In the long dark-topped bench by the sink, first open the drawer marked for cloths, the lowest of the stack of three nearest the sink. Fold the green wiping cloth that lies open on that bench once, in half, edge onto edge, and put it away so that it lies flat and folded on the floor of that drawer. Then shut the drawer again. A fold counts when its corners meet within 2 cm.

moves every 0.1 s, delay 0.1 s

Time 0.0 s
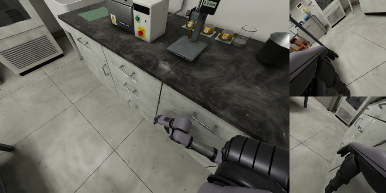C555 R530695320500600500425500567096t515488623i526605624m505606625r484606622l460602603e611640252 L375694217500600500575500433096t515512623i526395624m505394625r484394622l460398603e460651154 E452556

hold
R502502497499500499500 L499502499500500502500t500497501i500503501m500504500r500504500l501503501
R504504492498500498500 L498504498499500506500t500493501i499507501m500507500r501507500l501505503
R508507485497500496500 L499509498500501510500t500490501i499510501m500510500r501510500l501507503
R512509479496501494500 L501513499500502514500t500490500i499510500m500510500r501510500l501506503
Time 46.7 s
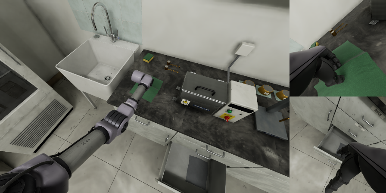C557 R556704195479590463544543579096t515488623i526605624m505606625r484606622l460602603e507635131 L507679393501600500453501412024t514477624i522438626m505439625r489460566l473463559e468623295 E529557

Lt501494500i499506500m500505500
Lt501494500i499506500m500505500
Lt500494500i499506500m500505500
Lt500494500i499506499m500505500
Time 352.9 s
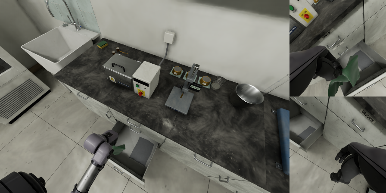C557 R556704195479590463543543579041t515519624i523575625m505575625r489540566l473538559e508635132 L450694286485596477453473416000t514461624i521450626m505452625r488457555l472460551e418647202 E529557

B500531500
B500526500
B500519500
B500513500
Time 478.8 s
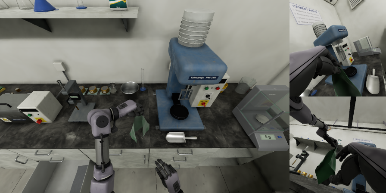C545 R518676290444522580500404526055t515512624i524581625m505582625r489540566l473538559e561656176 L496625339559579517441557443000t511453624i521450625m505445627r488457555l472460551e461642251 E500546

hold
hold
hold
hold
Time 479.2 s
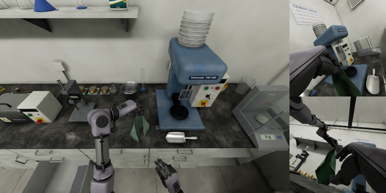C545 R518676290444522580500404526055t515512624i524581625m505582625r489540566l473538559e561656176 L496625339559579517441557443000t511453624i521450625m505445627r488457555l472460551e461642251 E500546

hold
B500502500
B500511500
L499500500 B500525500
B500540501
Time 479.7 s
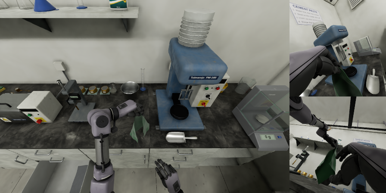C545 R519676290444522580499404526055t515512624i524581625m505582625r489540566l473538559e561656176 L497625339560579517441557443000t511453624i521450625m505445627r488457555l472460551e460642251 E500546

B500552501
B500559501
B500561501
B500555501
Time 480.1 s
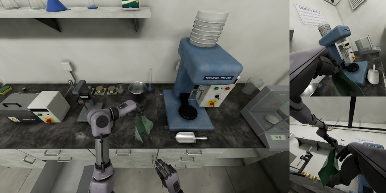C545 R518676290443522579500404526055t515512624i524581625m505582625r489540566l473538559e561656176 L496625339559579517441557443000t511453624i521450625m505445627r488457555l472460551e460643251 E500546

B500547501
B500534501
B500519501
hold
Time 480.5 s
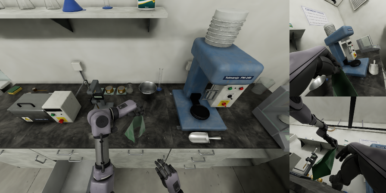C545 R518676290444522580500404526055t515512624i524581625m505582625r489540566l473538559e561656176 L496625339559579517441557443000t511453624i521450625m505445627r488457555l472460551e461643251 E500546

hold
hold
hold
hold
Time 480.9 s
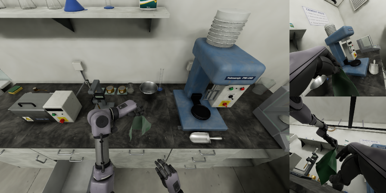C545 R518676290444522580500404526055t515512624i524581625m505582625r489540566l473538559e561656176 L496625339560579517441557443000t511453624i521450625m505445627r488457555l472460551e460643251 E500546

hold
hold
hold
hold
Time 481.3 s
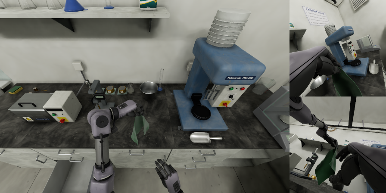C545 R518676290444522580500404526055t515512624i524581625m505582625r489540566l473538559e561656176 L496625339559579517441557443000t511453624i521450625m505445627r488457555l472460551e461643251 E500546

hold
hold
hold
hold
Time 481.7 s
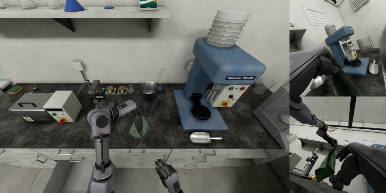C545 R518676290444522580500404526055t515512624i524581625m505582625r489540566l473538559e561656176 L496625339559579517441557443000t511453624i521450625m505445627r488457555l472460551e461643251 E500546

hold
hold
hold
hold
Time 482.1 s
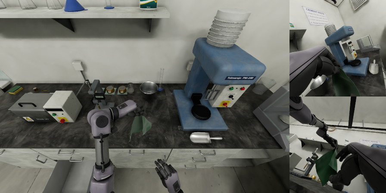C545 R518676290444522580500404526055t515512624i524581625m505582625r489540566l473538559e561656176 L496625339559579517441557443000t511453624i521450625m505445627r488457555l472460551e461643251 E500546

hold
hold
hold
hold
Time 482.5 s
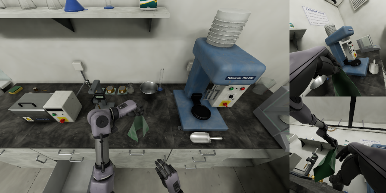C545 R518676290444522580500404526055t515512624i524581625m505582625r489540566l473538559e561656176 L496625339559579517441557443000t511453624i521450625m505445627r488457555l472460551e461643251 E500546

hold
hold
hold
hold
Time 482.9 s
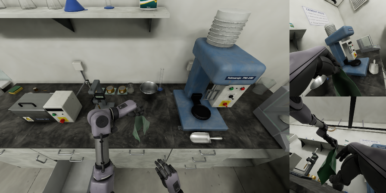C545 R518676290444522580500404526055t515512624i524581625m505582625r489540566l473538559e561656176 L496625339559579517441557443000t511453624i521450625m505445627r488457555l472460551e461643251 E500546

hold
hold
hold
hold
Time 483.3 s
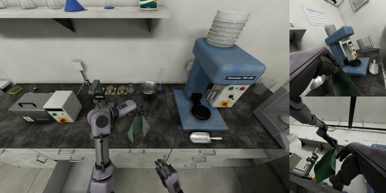C545 R518676290444522580500404526055t515512624i524581625m505582625r489540566l473538559e561656176 L496625339559579517441557443000t511453624i521450625m505445627r488457555l472460551e461643251 E500546

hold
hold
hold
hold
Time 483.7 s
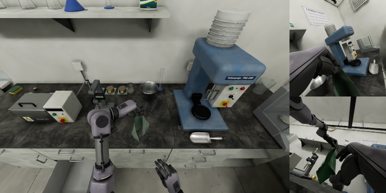C545 R518676290444522580500404526055t515512624i524581625m505582625r489540566l473538559e561656176 L496625339559579517441557443000t511453624i521450625m505445627r488457555l472460551e461643251 E500546

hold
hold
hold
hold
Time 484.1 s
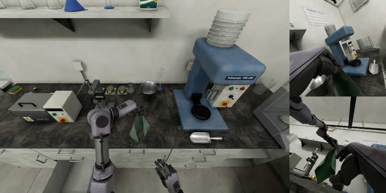C545 R518676290444522580500404526055t515512624i524581625m505582625r489540566l473538559e561656176 L496625339559579517441557443000t511453624i521450625m505445627r488457555l472460551e461643251 E500546

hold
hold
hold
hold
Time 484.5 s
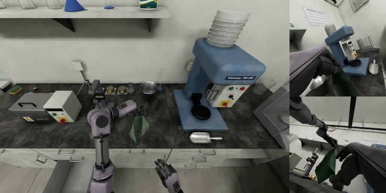C545 R518676290444522580500404526055t515512624i524581625m505582625r489540566l473538559e561656176 L496625339559579517441557443000t511453624i521450625m505445627r488457555l472460551e461643251 E500546

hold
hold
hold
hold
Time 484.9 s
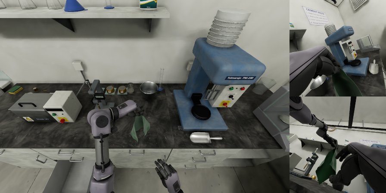C545 R518676290444522580500404526055t515512624i524581625m505582625r489540566l473538559e561656176 L496625339559579517441557443000t511453624i521450625m505445627r488457555l472460551e461643251 E500546

R499497509500497500500t500498500i500502500m500502500 L497499505499496501500
R499493520499494501500t500497500i500503500 L495499510499493502500
R499489535497491502500m500502500 L494498514499491503500
R499488544494489503500 L493498513499491504500
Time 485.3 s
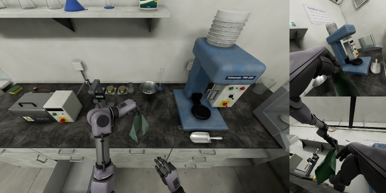C545 R518675294440522577499404527058t515511624i524583625m505583625r489540566l473538559e562657180 L495624341558580519443555439000t511453624i521450625m505445627r488457555l472460551e461642252 E500546

R499488546492489503500 L493498512499491504500
R500489547490490504500 L493498513498491503500
R501490545488492505500 L494498513498491503500
R502491543486493506500 L493498513499491503500
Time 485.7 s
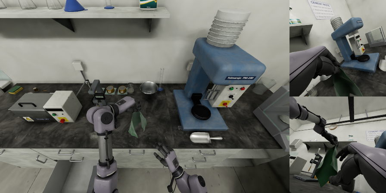C545 R517670312428526564499407537060t515509624i524584625m505584625r489540566l473538559e563659198 L492624347551583524449551431000t511453624i521450625m505445627r488457555l472460551e464640253 E500546

R502492540485495507500 L493498512499490503500
R501493537485496507500 L493498513499490503500
R500494533486497507500 L494498513498491504500
R500494532485498507500 L493499513498491504500
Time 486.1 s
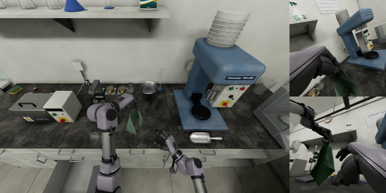C545 R517667329420530552504416555060t515509624i524584625m505584625r489540566l473538559e562659213 L489623353544585529457548424000t511453624i521450625m505445627r488457555l472460551e467638255 E500546

R500495530485499508500 L494498513499491503500
R499495529485499508500 L494498512499491503500
R499496527486499508500 L494499512499491504500
R498496525486500509500 L493498513499491504500
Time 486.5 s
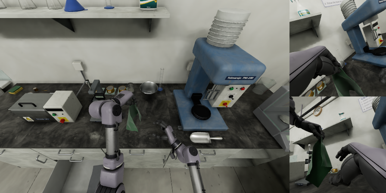C545 R517665341415531543511431571060t515509624i524584625m505584625r489540566l473538559e559656225 L486623358536588531464544418000t511453624i521450626m505445627r488457555l472460551e470634257 E500546

R497497523486501509500 L494498513499491503500
R497497522486501509500 L494498513498490503500
R496497522486501509500 L494498513499491503500
R496496522486501509500 L494498513499491503500
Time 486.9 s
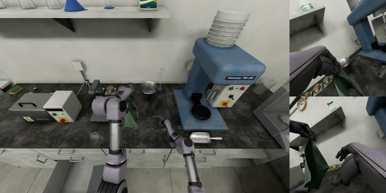C545 R516663351411527537519448584060t515509624i524584625m505584625r489540566l473538559e556653234 L483622364528590534473541413000t511453624i521450626m505445627r488457555l472460551e472631260 E500546

R494496521486501509500 L493499513499491504500
R494497519486501509500 L493498513498490504500
R493498518486502509500 L493499513498490503500
R493498518486502509500 L493498513499491503500
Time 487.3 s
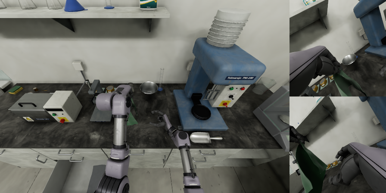C545 R514662360408521532525469592060t515509624i524584625m505584625r489540566l473538559e552650241 L480621369519592535483538409000t511452624i521450625m505445627r488457555l472460551e473628263 E500546

R491498516487502509500 L494498513499491503500
R491498516487502509500 L494498513499491503500
R492498512489502508500 L494499513499491503500
R494499509492502506500 L494499512499492503500
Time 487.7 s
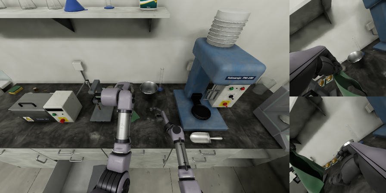C545 R510661367406515531530491595060t515509624i524584625m505584625r489540566l473538559e547646247 L477621375511593535494535407000t511452624i521450625m505445627r488457555l472460551e474624266 E500546

R497500504496501503500 L497499507499495502500
Lt510459474
hold
hold
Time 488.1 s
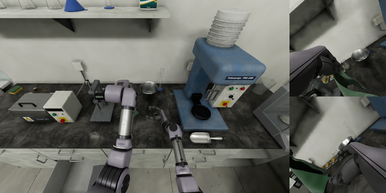C545 R508660369406512532532500595060t515509624i524584625m505584625r489540566l473538559e545644250 L475620378506594534500534406000t511452624i521450625m505445627r488457555l472460551e474621268 E500546

R500500500
hold
hold
hold
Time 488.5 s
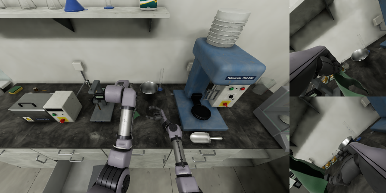C545 R508660369406512532532500595060t515509624i524584625m505584625r489540566l473538559e545644250 L475620378505594534500534406000t511452624i521450625m505445627r488457555l472460551e474621268 E500546

hold
hold
hold
hold
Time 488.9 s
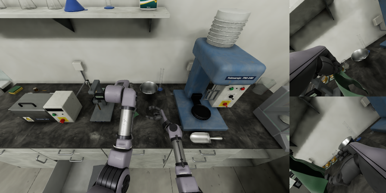C545 R509660369406512532532500595060t515509624i524584625m505584625r489540566l473538559e545644250 L475620378505594534500534406000t511452624i521450625m505445627r488457555l472460551e474621268 E500546

hold
hold
hold
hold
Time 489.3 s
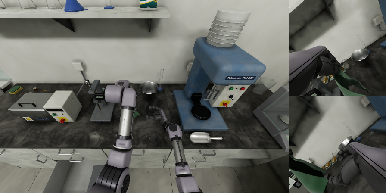C545 R509660369406512532532500595060t515509624i524584625m505584625r489540566l473538559e546644250 L475620378505594534500534406000t511452624i521450625m505445627r488457555l472460551e474621268 E500546

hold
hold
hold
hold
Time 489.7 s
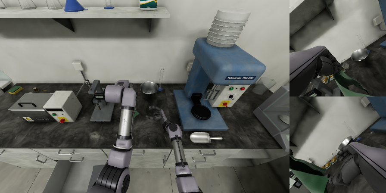C545 R509660369406512532532500595060t515509624i524584625m505584625r489540566l473538559e546644250 L475620378505594534500534406000t511452624i521450625m505445627r488457555l472460551e474621268 E500546

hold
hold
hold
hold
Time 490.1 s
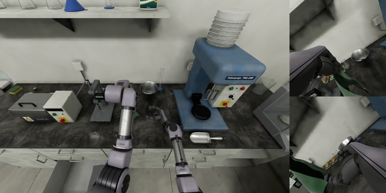C545 R509660369406512532532500595060t515509624i524584625m505584625r489540566l473538559e546644250 L475620378505594534500534406000t511452624i521450625m505445627r488457555l472460551e474621268 E500546

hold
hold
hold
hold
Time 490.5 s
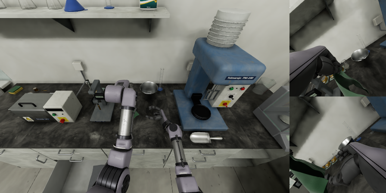C545 R509660369406512532532500595060t515509624i524584625m505584625r489540566l473538559e546644250 L475620378505594534500534406000t511452624i521450625m505445627r488457555l472460551e474621268 E500546

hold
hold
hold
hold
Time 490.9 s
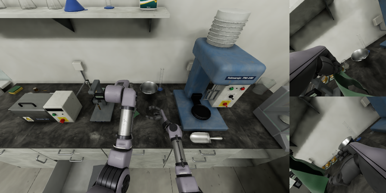C545 R509660369406512532532500595060t515509624i524584625m505584625r489540566l473538559e545644250 L475620378505594534500534406000t511452624i521450625m505445627r488457555l472460551e474621268 E500546

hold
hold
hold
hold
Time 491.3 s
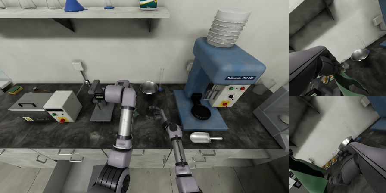C545 R509660369406512532532500595060t515509624i524584625m505584625r489540566l473538559e545644250 L475620378505594534500534406000t511452624i521450625m505445627r488457555l472460551e474621268 E500546

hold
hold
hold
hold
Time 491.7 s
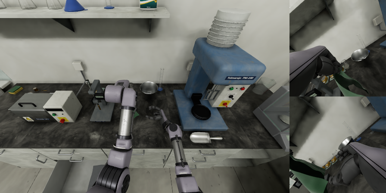C545 R509660369406512532532500595060t515509624i524584625m505584625r489540566l473538559e545644250 L475620378505594534500534406000t511452624i521450625m505445627r488457555l472460551e474621268 E500546

L499500501502499498500
L499500501503497496500
L498501501504497495500
L499500502505497495500
L499500503504497495500
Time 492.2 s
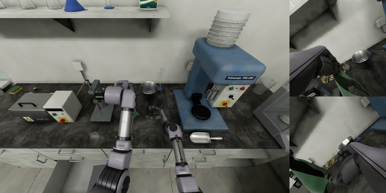C545 R509660369406512532532500595060t515509624i524584625m505584625r489540566l473538559e545644250 L475620379509592538504538407000t511452624i521450625m505446627r488457555l472460551e474622267 E500546

L499501502504496494500
L499501502504496494500
L499501502505497495500
L499500503505497495500
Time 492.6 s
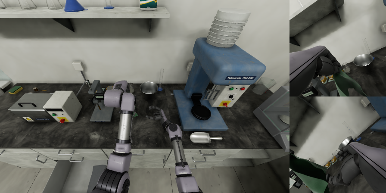C545 R509660369406512532532500595060t515509624i524584625m505584625r489540566l473538559e546644250 L474621380514589544512542410000t511452624i521450625m505446627r488457555l472460551e473625265 E500546

L498500502504497495500
L499500502504497495500
L499500502504497495500
hold
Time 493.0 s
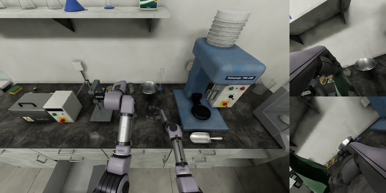C545 R509660369406512532532500595060t515509624i524584625m505584625r489540566l473538559e546644250 L474620381518585550518547414000t511452624i521450625m505446627r488457555l472460551e473627263 E500546

hold
hold
L500500500500500499500
hold
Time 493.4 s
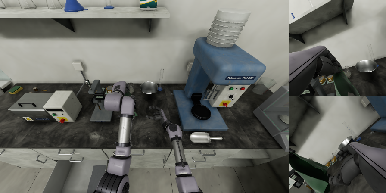C545 R509660369406512532532500595060t515509624i524584625m505584625r489540566l473538559e546644250 L474620381520583552521548415000t511452624i521450625m505446627r488457555l472460551e473627263 E500546

hold
hold
hold
hold
